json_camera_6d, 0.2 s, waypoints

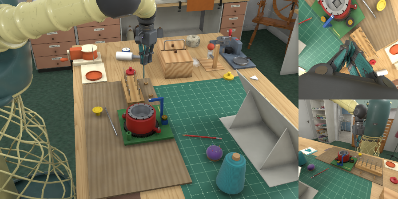R -14 -178 1348, -1 81 59, -73 -41 55, 2. Base. Camera 919, 0 -81 -58
{"arm": {"position": [-0.014, -0.178, 1.348], "rotation": [-0.687, 0.423, -0.591, -0.727, -0.408, 0.553], "gripper": 0.002}, "base": [0.000, 0.000, 0.000]}

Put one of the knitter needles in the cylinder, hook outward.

{"arm": {"position": [-0.001, -0.154, 1.317], "rotation": [-0.792, 0.350, -0.500, -0.610, -0.466, 0.641], "gripper": 0.000}, "base": [0.000, 0.000, 0.000]}
